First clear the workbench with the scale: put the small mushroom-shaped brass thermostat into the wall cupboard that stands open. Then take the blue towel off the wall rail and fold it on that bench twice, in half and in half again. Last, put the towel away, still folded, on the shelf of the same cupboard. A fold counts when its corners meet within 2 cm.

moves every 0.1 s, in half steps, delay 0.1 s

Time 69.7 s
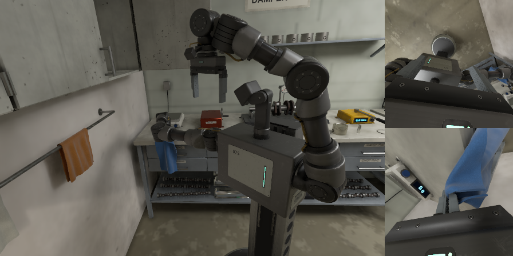C521 R433665654482570569474564428003e443616544 L511537411500600500435500576110e575520390

R530470600542508489500
R548458590541510493500e527528530
R565446576537512494500
R571446562531512497500
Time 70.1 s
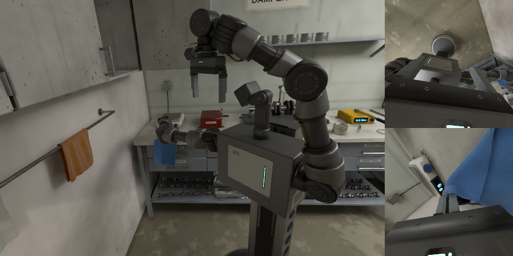C521 R439660673489552585476581447003e449623551 L511537411500600500435500576110e574521390

R550462538521510499500
R524482516
R504496501
hold
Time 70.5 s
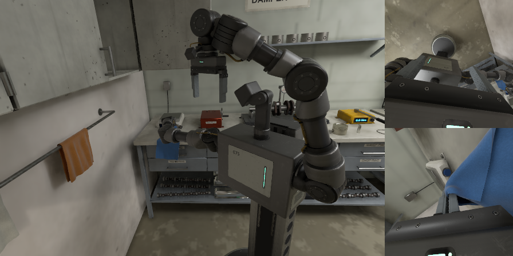C521 R447654680494542591474587458003e451624554 L511537411500600500435500576110e574521390

hold
hold
hold
hold
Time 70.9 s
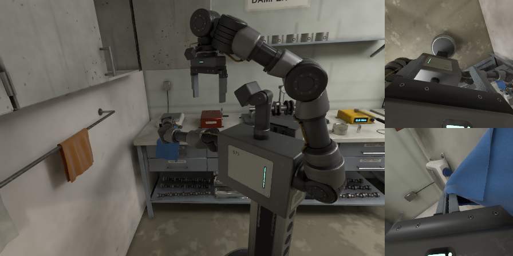C521 R447654680494542591474587458003e451625554 L511537411500600500435500576110e574521390

hold
hold
hold
hold
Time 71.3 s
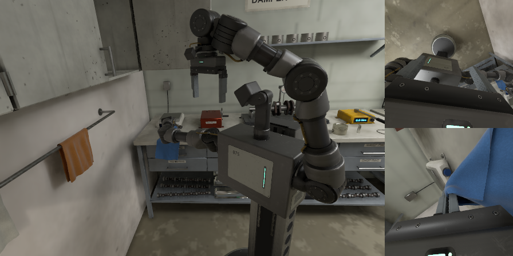C521 R447653680494542591474587458003e451625554 L511537411500600500435500576110e574521390

hold
hold
hold
hold
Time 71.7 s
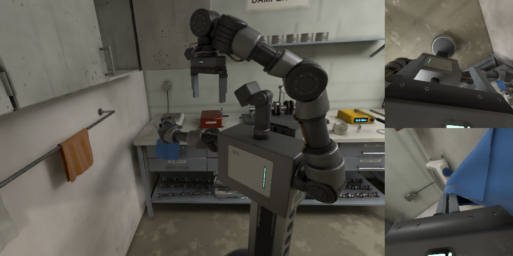C521 R447653680494542591474587458003e451625554 L511537411500600500435500576110e574521390

hold
hold
hold
hold
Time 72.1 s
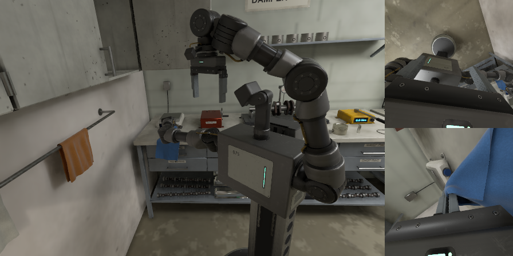C521 R447653680494542591474587458003e451625554 L511537411500600500435500576110e574521390

hold
hold
hold
hold
